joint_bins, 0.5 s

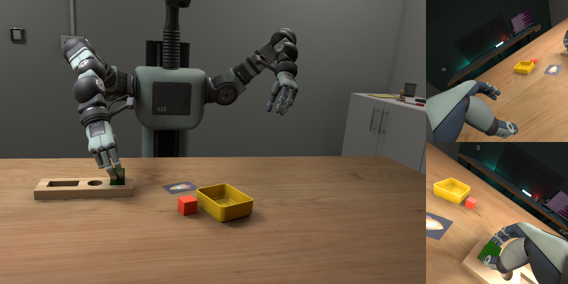R joints 121 20 38 60 24 -25 -22, 701 -174 48, 0 31 -95, 100 -1 0, 25, tips 14 20 105, 20 57 105, 5 57 105, -9 36 47. L joints 163 45 28 105 34 -17 -20, 543 248 168, 12 -33 -94, -99 -5 -10, 60, tips 13 -3 105, 20 -75 105, 6 -75 106, -8 -34 55. Torso joints 549. Camera 1483 -137 332, -94 21 -26, 21 98 6

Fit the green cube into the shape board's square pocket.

125 129 128 130 126 132 128 32 128 128 128 128 128 128 128 128 128 128 128 128 127 128 128 128 128 128 128 189 128 128 128 128 128 128 128 128 128 128 128 128 128
